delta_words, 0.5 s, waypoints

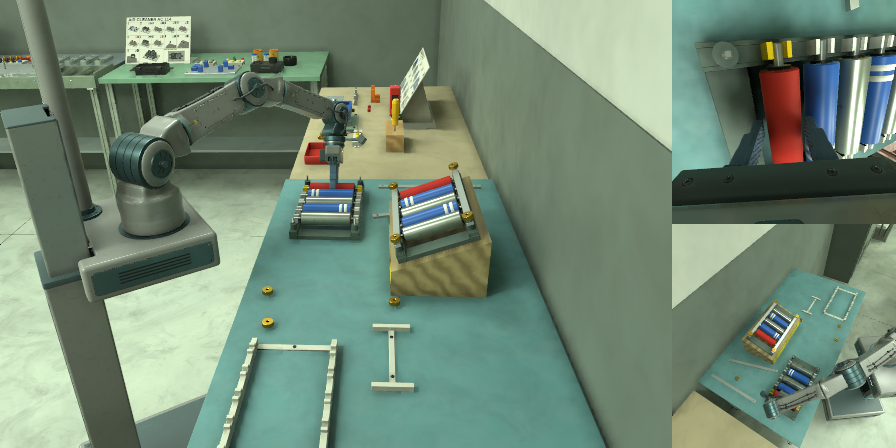R -27 743 1708, -4 90 -43, -8 -43 -90, 46. Base. Camera 1637, -1 46 89, 100 3 0

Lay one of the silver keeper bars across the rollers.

R right 27 up 57 near 21 tipaway 5 ccw 3 B500500500
